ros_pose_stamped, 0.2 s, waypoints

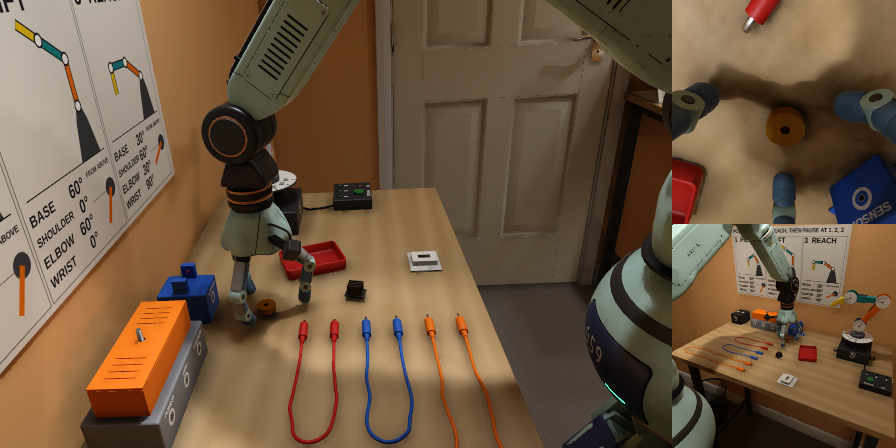R 498 -112 21, -1 0 -100, 99 15 -1, 81, tips 0 -55 147, 38 22 145, -39 23 146. Base. Camera 371 509 433, 3 -90 -43, -100 0 -6
pose: {position: {x: 0.4982, y: -0.1118, z: 0.0214}, orientation: {x: -0.652, y: -0.758, z: 0.002, w: 0.002}}
gripper: {position: 0.0805}
thumb: {thumb_x: 0.0000, thumb_y: -0.0549, thumb_z: 0.1466}
index: {index_x: 0.0385, index_y: 0.0224, index_z: 0.1452}
middle: {middle_x: -0.0393, middle_y: 0.0228, middle_z: 0.1459}
base: {forward: 0.0000, left: 0.0000, turn_left: 0.000}

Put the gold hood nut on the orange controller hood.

pose: {position: {x: 0.4982, y: -0.1118, z: 0.0154}, orientation: {x: -0.652, y: -0.758, z: -0.002, w: -0.002}}
gripper: {position: 0.0471}
thumb: {thumb_x: 0.0000, thumb_y: -0.0372, thumb_z: 0.1396}
index: {index_x: 0.0232, index_y: 0.0132, index_z: 0.1327}
middle: {middle_x: -0.0237, middle_y: 0.0133, middle_z: 0.1329}
base: {forward: -0.0001, left: 0.0006, turn_left: 0.000}
